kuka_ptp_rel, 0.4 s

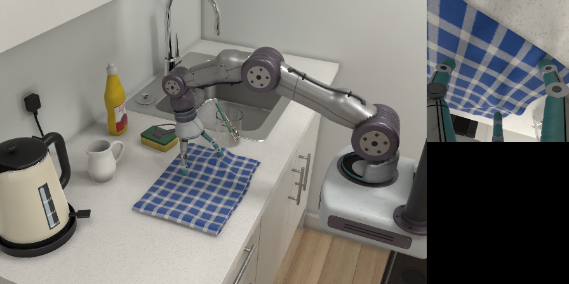R joints -4 62 54 76 95, 503 35 25, -21 -2 -98, 0 -100 2, 119, tips 0 -69 123, 57 33 124, -59 34 123. Torso joints 663. Camera 38 1003 781, 33 -77 -55, -92 -40 1

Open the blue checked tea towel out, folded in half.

PTP_REL {A1 0.01, A2 0.88, A3 -1.99, A4 1.12, A5 -0.01}
GRIP(119.2)
SET_index({index_x 2.0, index_y 1.0, index_z -1.0})
